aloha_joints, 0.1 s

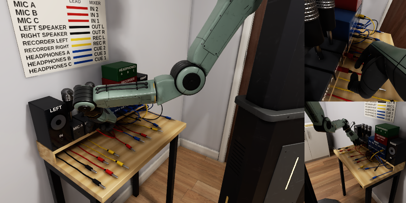R joints -82 22 63 -37 -96 147, 308 495 84, 30 31 -90, 55 -83 -10, 7, tips 23 37 129, 24 74 130, 8 52 87, -14 48 80. Torso joints 789. Base. Camera -465 468 539, 88 -25 -39, -27 -96 2
[-1.423, 0.383, 1.105, -0.648, -1.675, 2.572, 0.06, 0.023, 0.037, 0.129, 0.024, 0.074, 0.130, 0.008, 0.052, 0.087, -0.014, 0.048, 0.080, 0.789, 0.000, 0.000, 0.000]

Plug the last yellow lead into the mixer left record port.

[-1.437, 0.324, 1.243, -0.635, -1.722, 2.525, 0.04, 0.023, 0.039, 0.128, 0.024, 0.073, 0.130, 0.008, 0.052, 0.089, -0.014, 0.048, 0.079, 0.789, 0.000, 0.000, 0.000]
